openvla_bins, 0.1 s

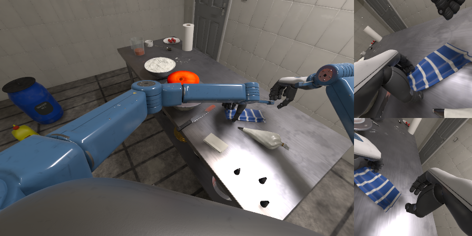R 568 -93 795, 0 67 75, -10 -74 66, 44, tips 22 34 177, 30 99 178, 6 100 178, -17 100 172, -39 102 155. L 349 -32 871, -1 67 74, -14 74 -66, 87, tips 21 -12 177, 30 -121 178, 6 -121 178, -18 -121 173, -38 -119 157. Camera 651, 0 -67 -75

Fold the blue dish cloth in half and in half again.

128 128 128 128 128 128 82 128 128 128 128 128 128 128 128 128 128 128 128 128 128 128 127 129 127 129 125 127 152 128 126 128 128 128 128 128 129 127 128 130 128 129 124 128
